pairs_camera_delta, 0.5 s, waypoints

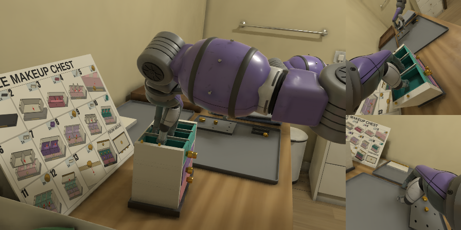R 150 -5 1109, -42 91 7, -89 -42 18, 16, tips 15 25 124, 15 69 125, 6 43 74, -10 40 66. L -20 57 739, -20 92 34, -22 29 -93, 23, tips 15 -28 124, 21 -66 125, 4 -66 125, -13 -67 122. Base. Camera 426, 9 -94 -32

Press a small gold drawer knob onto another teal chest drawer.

R: position x=+8 y=-1 z=+127 rotation rx=-21.7 ry=+17.8 rz=-2.1 grip=-1 thumb thumb_x=+0 thumb_y=+1 thumb_z=+0 index index_x=+0 index_y=+0 index_z=+0 middle middle_x=+0 middle_y=+0 middle_z=+0 ring ring_x=+0 ring_y=+0 ring_z=+0 | L: position x=+0 y=+0 z=+0 grip=-1 thumb thumb_x=+0 thumb_y=+0 thumb_z=+0 index index_x=+0 index_y=+0 index_z=+0 middle middle_x=+0 middle_y=+0 middle_z=+0 ring ring_x=+0 ring_y=+0 ring_z=+0 | base forward=+0 left=+0 turn_left=+0.0
